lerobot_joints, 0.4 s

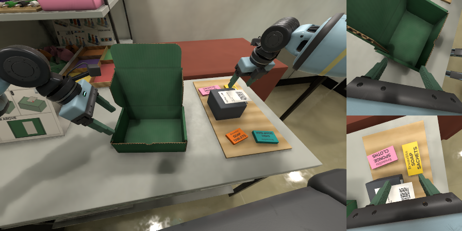R joints 136 60 -100 90 88 -78 34, 605 -398 108, 28 0 -96, -6 -100 -1, 74. L joints 126 45 -86 106 105 -73 -27, 512 121 116, 2 -43 -90, -100 -4 0, 86. Torso joints 325. Base. Head -13 48. Camera 217 -17 423, 65 -15 -75, -22 -98 0
{"right_j1.pos": 135.6, "right_j2.pos": 59.8, "right_j3.pos": -99.6, "right_j4.pos": 90.3, "right_j5.pos": 88.1, "right_j6.pos": -77.9, "right_j7.pos": 34.1, "right_grip.pos": 68, "left_j1.pos": 125.5, "left_j2.pos": 44.5, "left_j3.pos": -85.8, "left_j4.pos": 105.7, "left_j5.pos": 105.0, "left_j6.pos": -72.8, "left_j7.pos": -27.3, "left_grip.pos": 78, "t1.pos": 324.7, "forward.pos": 0.0, "left.pos": 0.0, "turn_left.pos": 0.0, "pan.pos": -12.6, "tilt.pos": 48.3}

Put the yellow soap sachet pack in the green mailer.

{"right_j1.pos": 134.1, "right_j2.pos": 54.4, "right_j3.pos": -100.0, "right_j4.pos": 71.4, "right_j5.pos": 92.0, "right_j6.pos": -77.7, "right_j7.pos": 18.6, "right_grip.pos": 68, "left_j1.pos": 124.2, "left_j2.pos": 41.7, "left_j3.pos": -84.1, "left_j4.pos": 99.2, "left_j5.pos": 109.8, "left_j6.pos": -78.8, "left_j7.pos": -44.6, "left_grip.pos": 78, "t1.pos": 325.5, "forward.pos": 0.0, "left.pos": -0.1, "turn_left.pos": 0.0, "pan.pos": -12.6, "tilt.pos": 48.3}
